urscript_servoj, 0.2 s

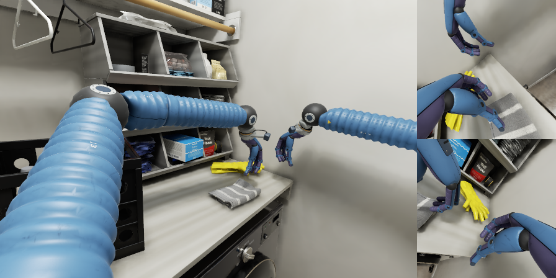R joints 104 35 -95 79 -93 63 -155, 900 -163 131, -3 -1 -100, 93 38 -3, 42, tips 15 13 144, 23 70 142, 6 70 142, -10 71 137. L joints 112 23 -109 81 103 -59 19, 832 4 103, -14 11 -98, -78 60 18, 58, tips 15 -5 143, 23 -78 142, 6 -78 142, -11 -79 138. Torso joints 460. Camera 26 175 432, 97 1 -24, 2 -100 5
servoj([1.8210, 0.6125, -1.6593, 1.3812, -1.6267, 1.0924, -2.7096]) # right
rq_move(163) # right
set_thumb([0.015, 0.013, 0.144]) # right
set_index([0.023, 0.070, 0.142]) # right
set_middle([0.006, 0.070, 0.142]) # right
set_ring([-0.010, 0.071, 0.137]) # right
servoj([1.9579, 0.3959, -1.8967, 1.4061, 1.7968, -1.0216, 0.3246]) # left
rq_move(129) # left
set_thumb([0.015, -0.005, 0.143]) # left
set_index([0.023, -0.078, 0.142]) # left
set_middle([0.006, -0.078, 0.142]) # left
set_ring([-0.011, -0.079, 0.138]) # left
set_torso([0.460])

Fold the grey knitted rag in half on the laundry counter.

servoj([1.8144, 0.5965, -1.6570, 1.3562, -1.6101, 1.1025, -2.7210]) # right
rq_move(168) # right
set_thumb([0.015, 0.016, 0.144]) # right
set_index([0.023, 0.068, 0.142]) # right
set_middle([0.006, 0.069, 0.142]) # right
set_ring([-0.010, 0.070, 0.137]) # right
servoj([1.9698, 0.4101, -1.9143, 1.4224, 1.7807, -1.0244, 0.4238]) # left
rq_move(142) # left
set_thumb([0.015, -0.009, 0.144]) # left
set_index([0.023, -0.074, 0.142]) # left
set_middle([0.006, -0.074, 0.142]) # left
set_ring([-0.011, -0.075, 0.138]) # left
